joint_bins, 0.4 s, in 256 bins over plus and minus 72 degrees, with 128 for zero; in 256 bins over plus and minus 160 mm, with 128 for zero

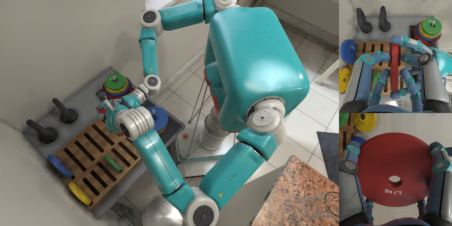R joints 82 20 -85 94 -19 -50 127, 547 144 978, 75 66 -2, 27 -28 92, 126, tips 0 -76 121, 74 0 122, 0 74 121, -76 0 121. L joints 61 53 -28 111 -105 78 -32, 535 159 1040, 49 -51 -71, -18 -85 49, 30, tips 0 22 123, 22 0 123, 0 -22 123, -21 0 123. Torso joints 378. Base. Camera 382 499 1670, -7 -47 -88, -99 11 2

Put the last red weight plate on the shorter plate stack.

128 128 128 128 128 128 128 247 128 128 128 128 127 128 128 128 128 128 127 128 127 134 136 133 136 134 128 69 128 130 128 130 128 127 128 126 128 126 128 128 129 128 128 128
